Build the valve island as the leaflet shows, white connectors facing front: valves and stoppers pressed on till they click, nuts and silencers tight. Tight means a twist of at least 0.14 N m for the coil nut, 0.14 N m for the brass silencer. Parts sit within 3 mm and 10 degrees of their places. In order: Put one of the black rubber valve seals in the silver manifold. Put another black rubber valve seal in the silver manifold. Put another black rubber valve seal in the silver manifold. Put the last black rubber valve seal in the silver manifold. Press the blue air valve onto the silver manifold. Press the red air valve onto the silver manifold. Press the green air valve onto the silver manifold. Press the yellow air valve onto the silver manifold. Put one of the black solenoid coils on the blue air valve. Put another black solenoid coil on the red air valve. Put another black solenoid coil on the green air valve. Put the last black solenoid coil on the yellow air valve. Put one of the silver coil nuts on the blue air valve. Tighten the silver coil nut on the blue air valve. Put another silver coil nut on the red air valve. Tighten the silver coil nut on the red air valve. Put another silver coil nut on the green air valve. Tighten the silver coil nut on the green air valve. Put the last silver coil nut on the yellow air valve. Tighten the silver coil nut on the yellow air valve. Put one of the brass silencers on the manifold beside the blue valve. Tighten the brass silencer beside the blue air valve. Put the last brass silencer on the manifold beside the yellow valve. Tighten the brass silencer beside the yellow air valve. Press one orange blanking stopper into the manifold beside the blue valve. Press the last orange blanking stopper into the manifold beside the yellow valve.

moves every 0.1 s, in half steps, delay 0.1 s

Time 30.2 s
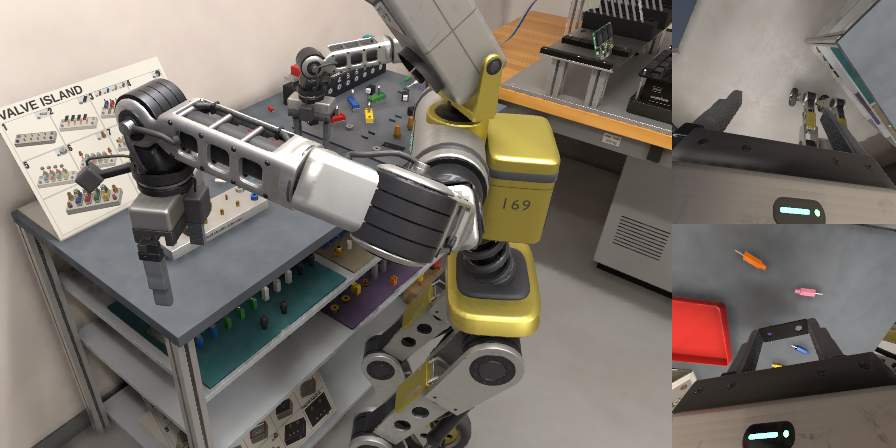C536 R484685590500600500595500469064e553624609 L453625397500600500514500599110e518582367

R429500422e408498483
R430498419
R430496419498502501500
R430496419500504500500
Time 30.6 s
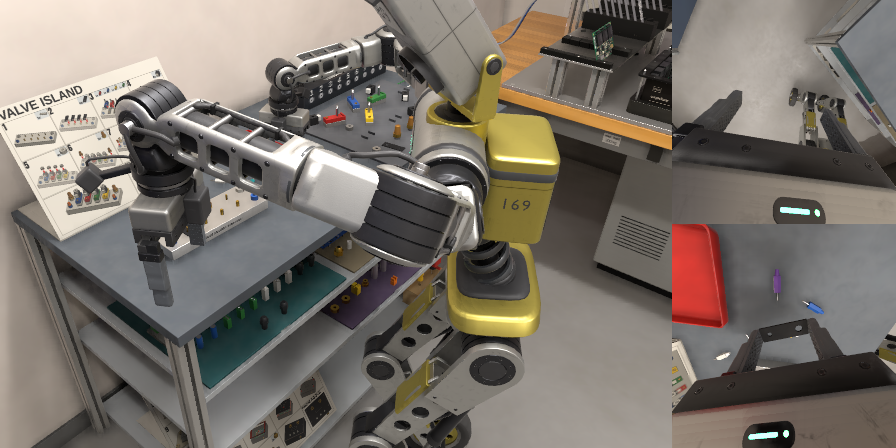C536 R469685572500600500595500469064e533624605 L453625397500600500514500599110e518582367

R431498421501508502500
R431498421501514502500
R431498421498518501500
R428496420498520501500
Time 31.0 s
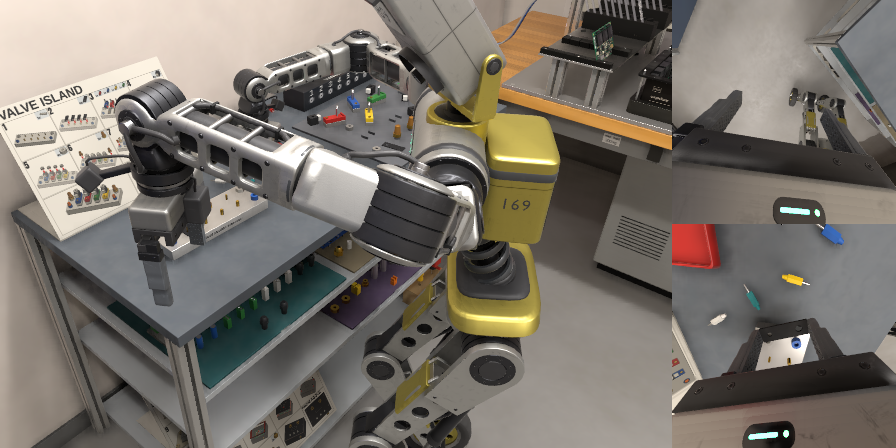C536 R452684552501600500592500461064e509625590 L453625397500600500514500599110e518582367

R430496419501524502500
R433498420501526502500
R432496423501526502500
R433496426501524502500
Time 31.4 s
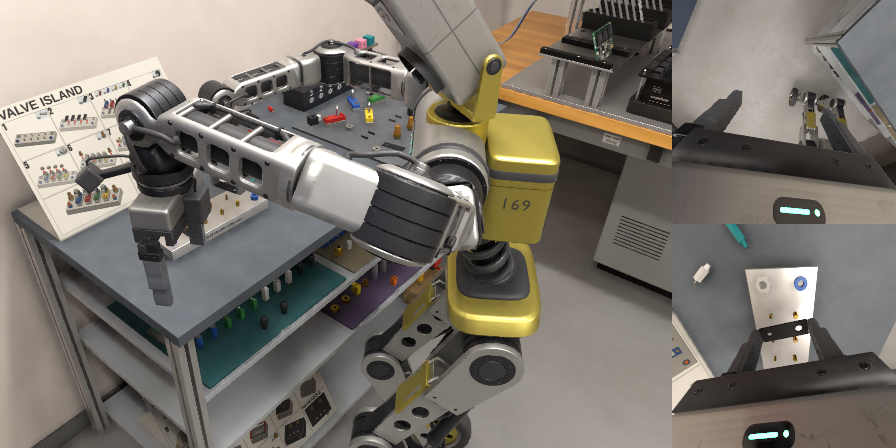C536 R439684536500600500585500447064e497625577 L453625397500600500514500599110e518582367

R446508440501520502500
R463520459498514501500
R479526481498508501500
R491522495
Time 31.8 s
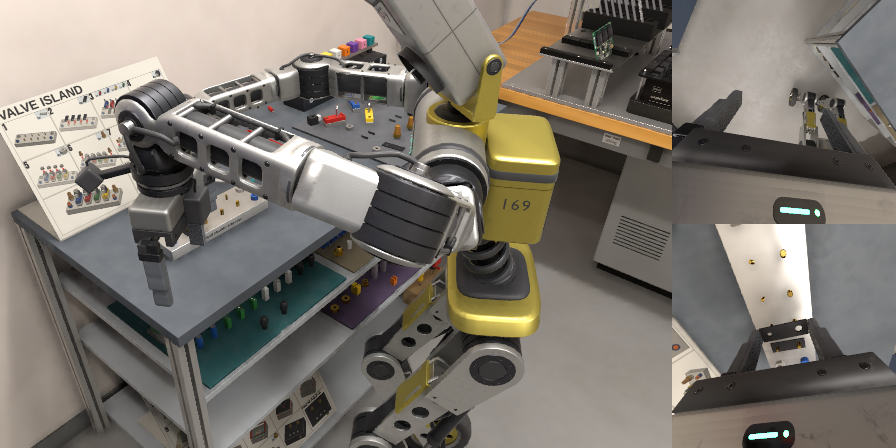C536 R427686522501600500575499434064e488627559 L453625397500600500514500599110e518582367

R500514500
hold
R501500502
hold
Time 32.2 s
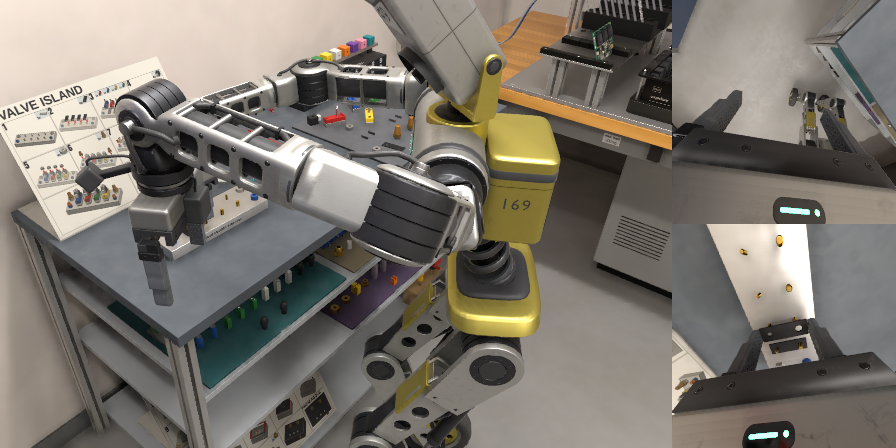C536 R426689522500600500575500433064e488628559 L453625397500600500514500599110e518582367

R501502502
R499510503
R499520503
R499520503
R498514501
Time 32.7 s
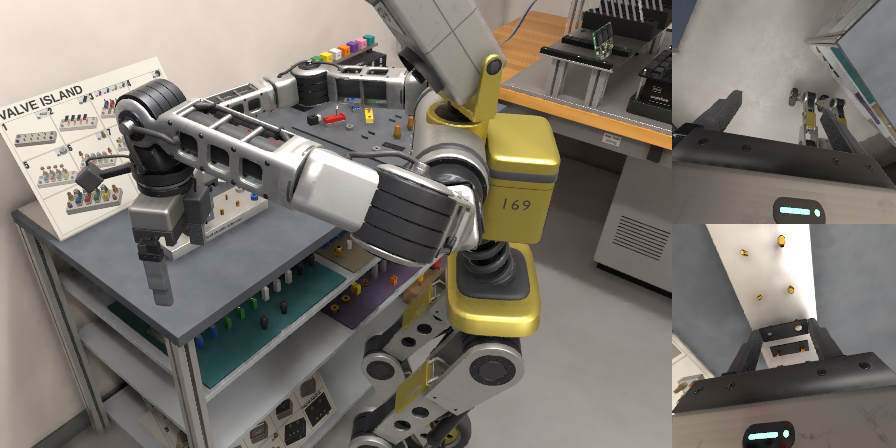C536 R426691522500600500575500433064e488630559 L453625397500600500514500599110e518582367

R500510500
hold
hold
hold
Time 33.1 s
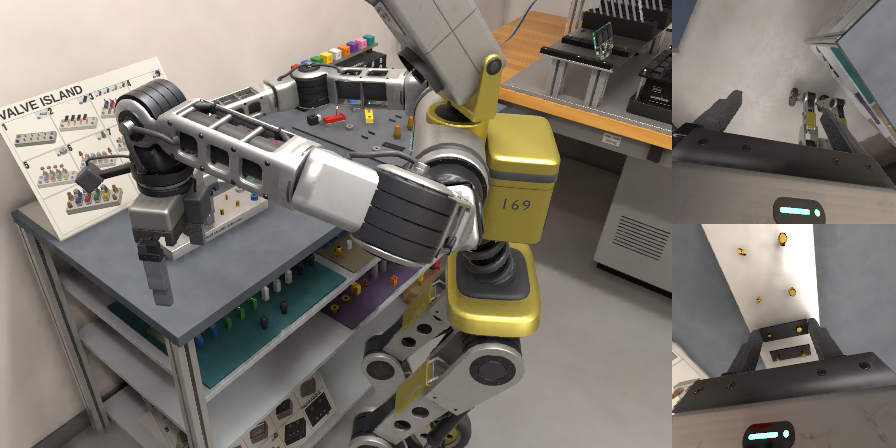C536 R426693522500600500575500434064e488630559 L453625397500600500514500599110e518582367

R499508498
R499516498
hold
hold
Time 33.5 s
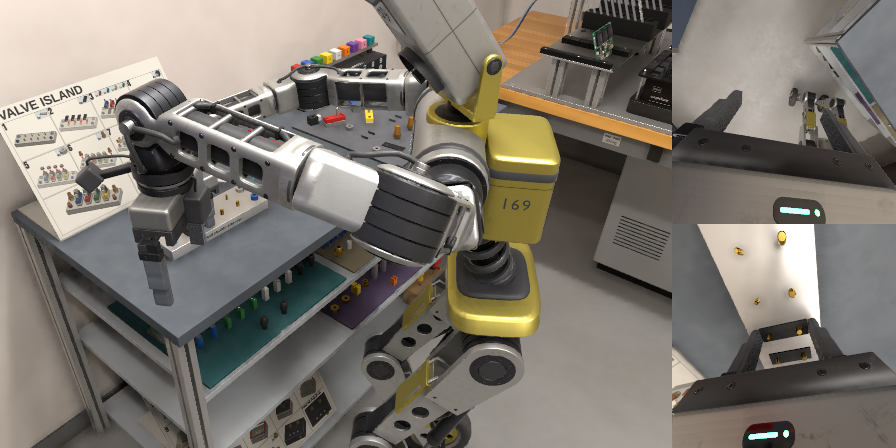C536 R426695522500600500575500433064e488631558 L453625397500600500514500599110e518582367

R497504499500500500500
hold
hold
R497504499500500500514
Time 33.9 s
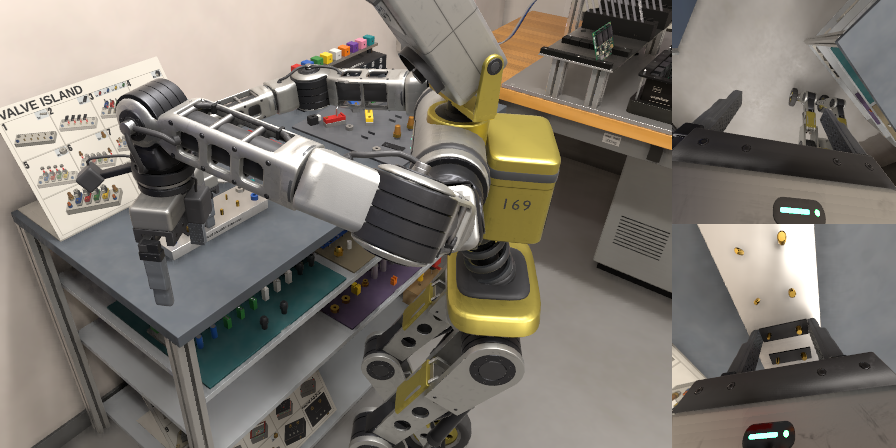C536 R426695522500600500575500433064e488631558 L453625397500600500514500599110e518582367

R497504499500500500510
hold
R500504500
hold
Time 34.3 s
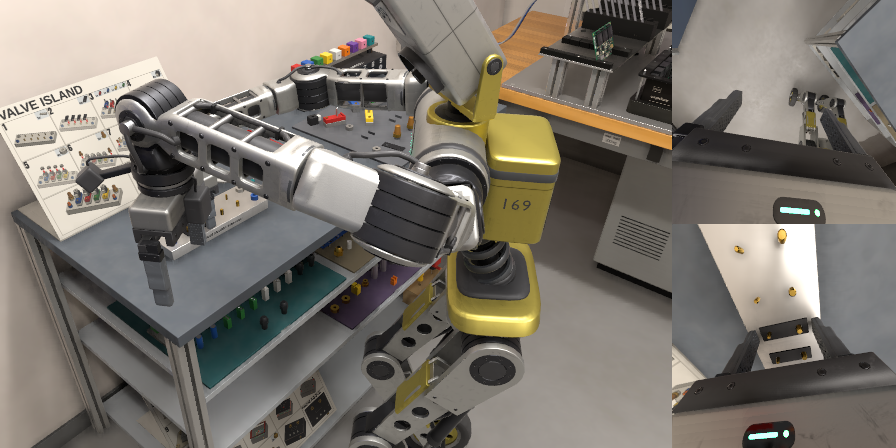C536 R426695522500600500575500433074e488631558 L453625397500600500514500599110e518582367

hold
R501484502
R504460505
R519436514498494501500e511458536
R539430529500486500504e523454558
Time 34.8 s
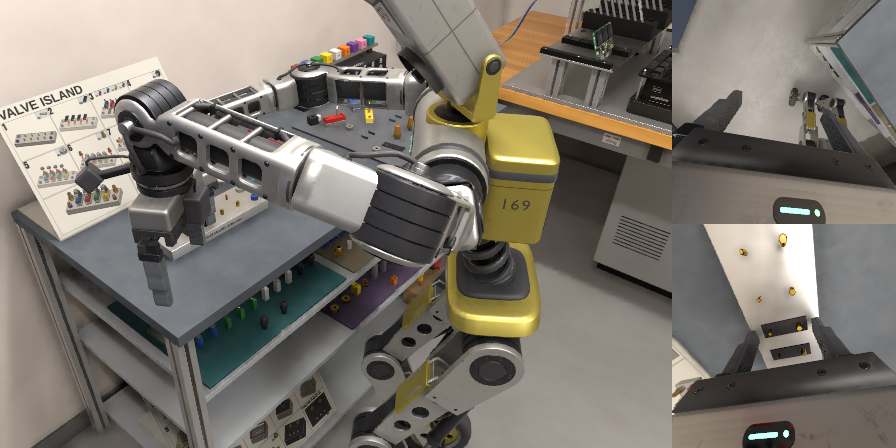C536 R427689523500600500575500434074e489626562 L453625397500600500514500599110e518582367

R561452550500478500500e542474582
R580482566500470500500
R587496571499466498500
R586494569499466498500
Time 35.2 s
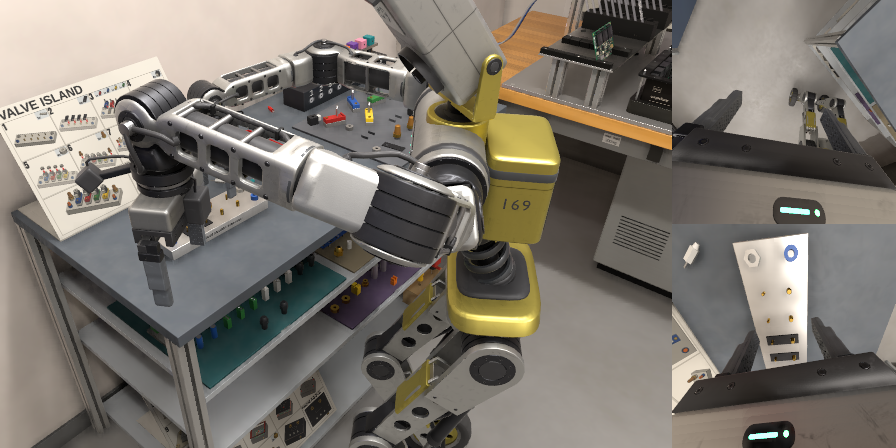C536 R439681533499600500584501446074e496623576 L453625397500600500514500599110e518582367

R588492567500468500500
R588494569502470499500
R589498571501476497500
R590500572499482498500
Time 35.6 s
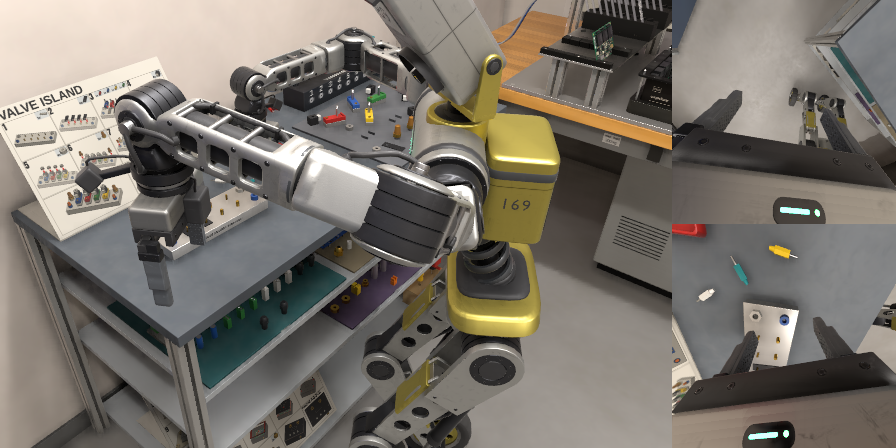C536 R460679550499600500596501470078e518622598 L453625397500600500514500599110e518582367

R588500573499488498500
R588500573501494497500
R590498572501496497500
R590496572
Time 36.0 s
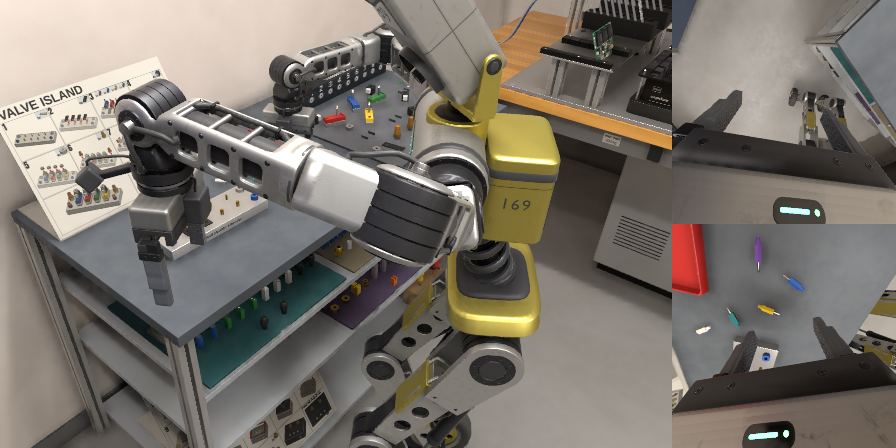C536 R477679564500600500597500478078e536623606 L453625397500600500514500599110e518582367

R589496571500500500500
R588498569500502500500
R588500567499506498500
R586502568499510498500
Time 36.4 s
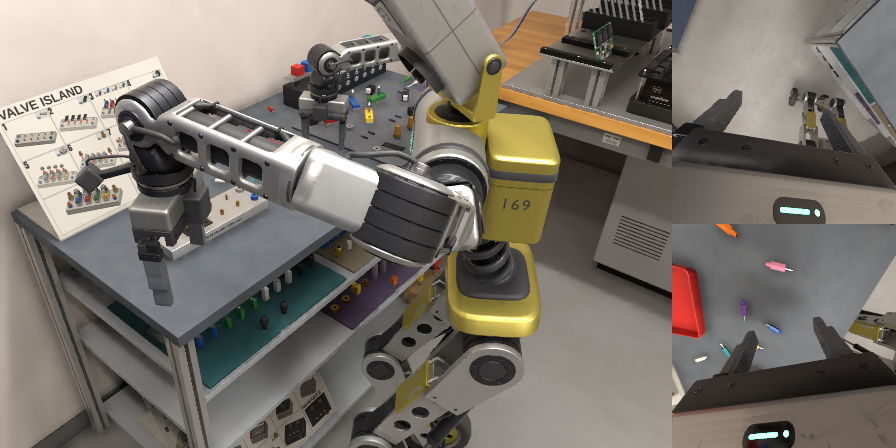C536 R496678580499600500598501478078e563623609 L453625397500600500514500599110e518582367

R585500572502514499500e607506471 Le500498500
R586496574502518499500e600510464
R585496572499520498500
R587498571499520498500
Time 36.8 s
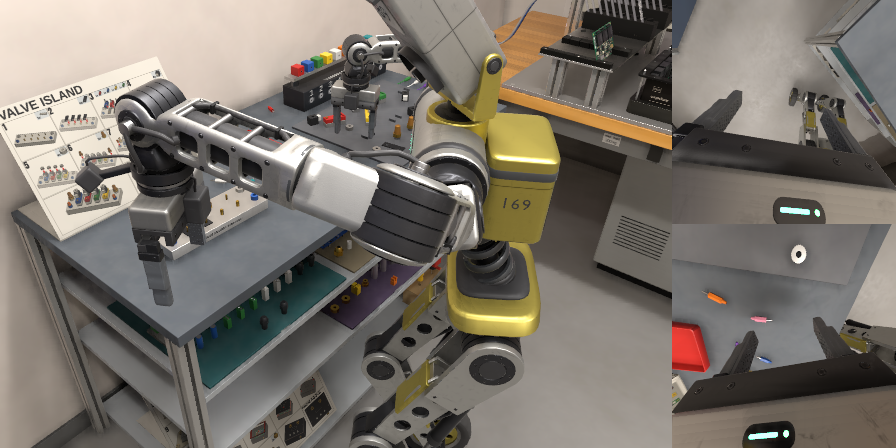C536 R515678596499600500595501468078e587624603 L453625397500600500514500599110e518581367

R589498571502522499500
R586500568502522499500e562504456
R569508555500516500500e542508467 Le500504500
R550520541500512500500
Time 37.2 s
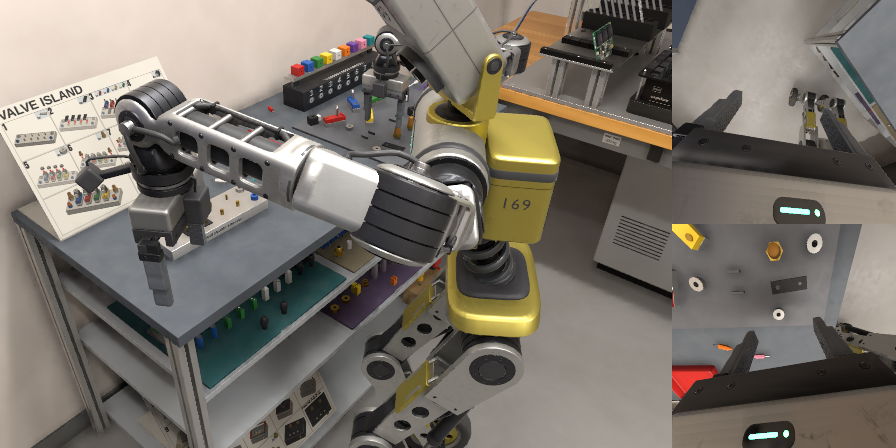C536 R536678614500600500588500452078e606626591 L453625397500600500514500599110e518582367

R527526523
R507524506
R499514498
hold
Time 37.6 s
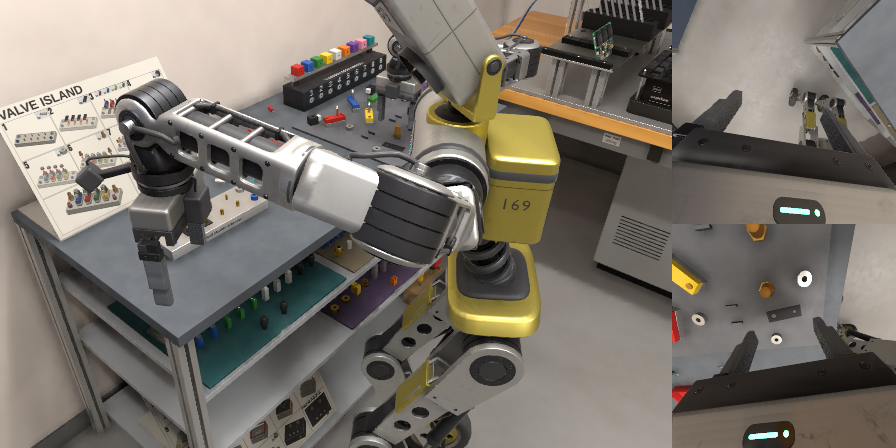C536 R541683618499600500586500448078e608625590 L453625397500600500514500599110e518582367

R500500500
hold
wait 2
R498520501500502500500
R497542499
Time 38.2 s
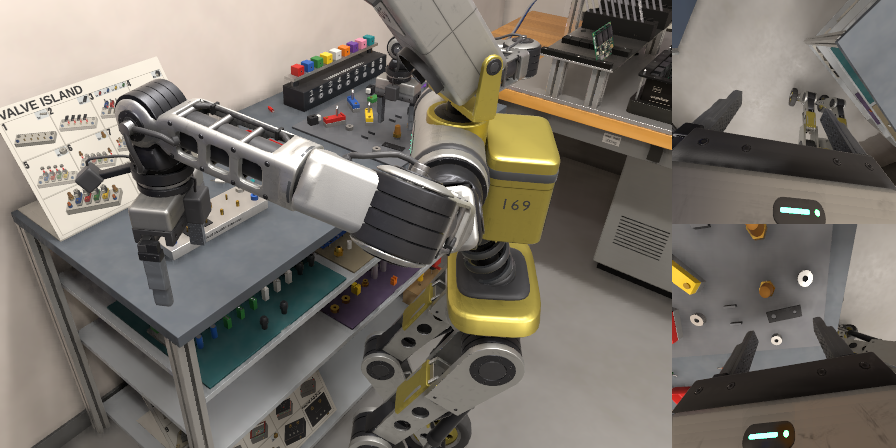C536 R541685618500600500585500448078e608625590 L453625397500600500514500599110e518582367

R497562499e492508506
R499572498e492514506
R499558498
R499536498500500500500
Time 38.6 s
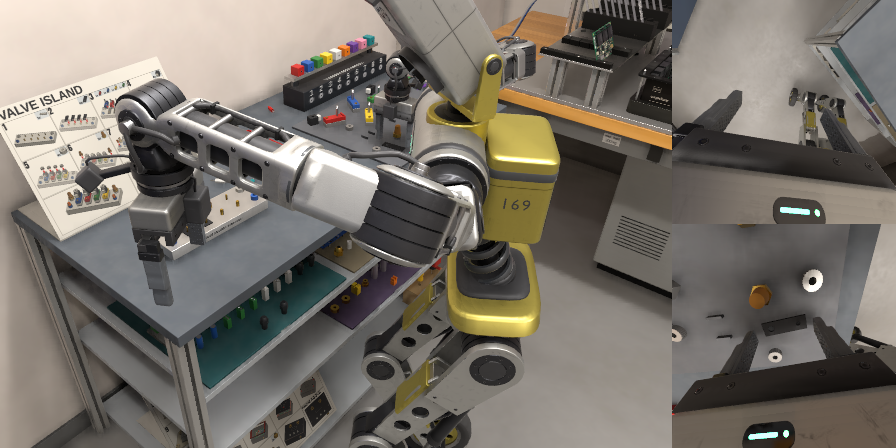C536 R541698617500600500585500448078e606627591 L453625397500600500514500599110e518582367

R501516497
R502508499
hold
hold
R502508499500500500481
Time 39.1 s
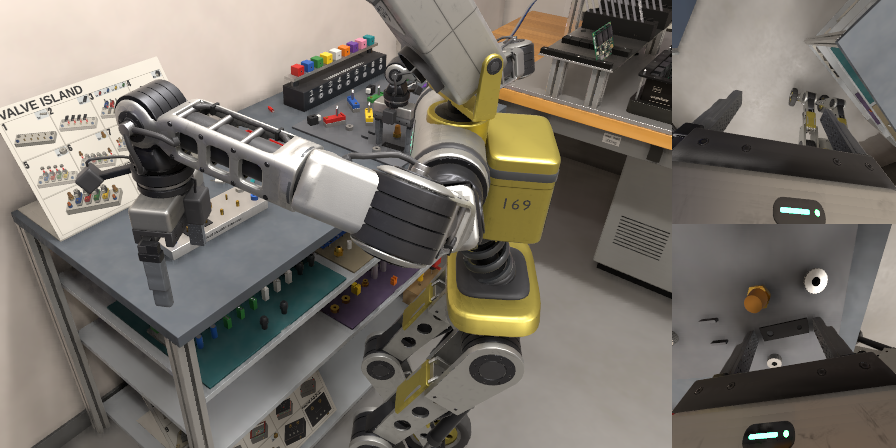C536 R541699617500600500585500448077e605627592 L453625396500600500514500599110e518582367

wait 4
R500508500500500500494
hold
hold
R500488500
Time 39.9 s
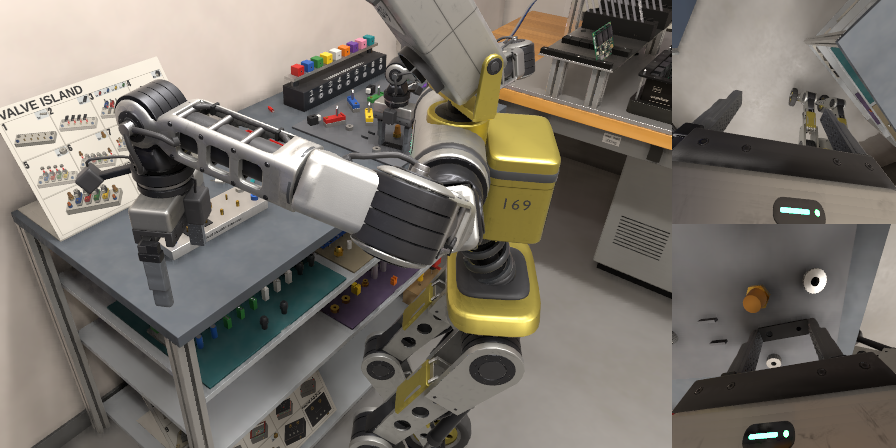C536 R541699617500600500585500448064e606627591 L453625396500600500514500599110e518582367

R500464500
R499430498e511498491
R492408492500494500500e507498495
R468424477500474500500
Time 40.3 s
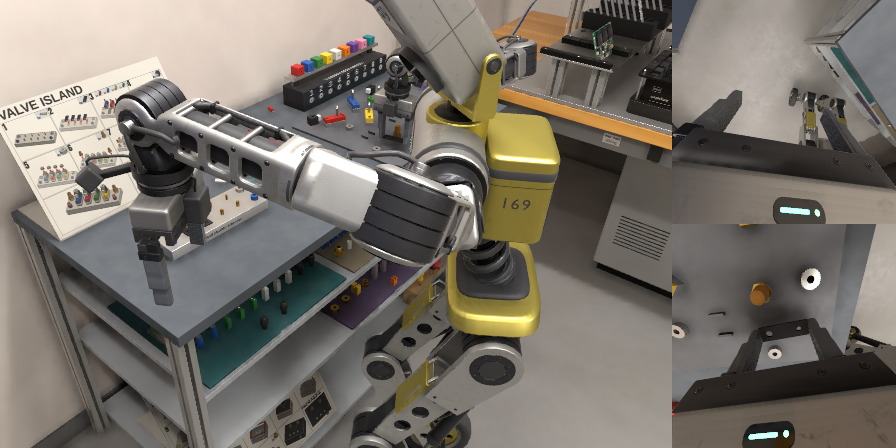C536 R541688617500600500586501448064e607626590 L453625397500600500514500599110e518582367

R440452456499452498500
R421478443499440498500
R414496437500434500500
R415504434498432501500e425504543
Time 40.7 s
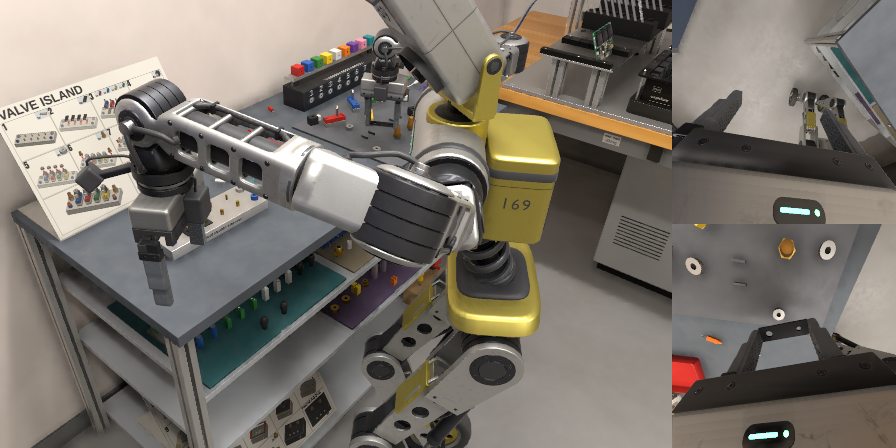C536 R529679608500600500597500477064e600625596 L453625397500600500514500599110e518582367

R415506434498432501500
R415506434500432500500
R415508434500434500500
R413506435498434501500
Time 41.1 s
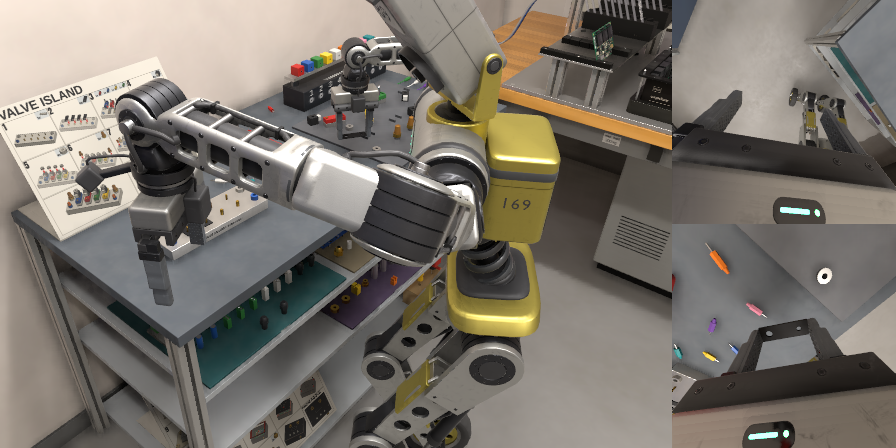C536 R511680594501600500596499529064e581624605 L453625397500600500514500599110e518582367

R413506435498432501500
R415504434499432503500
R417502433501434502500
R414502432500434500500
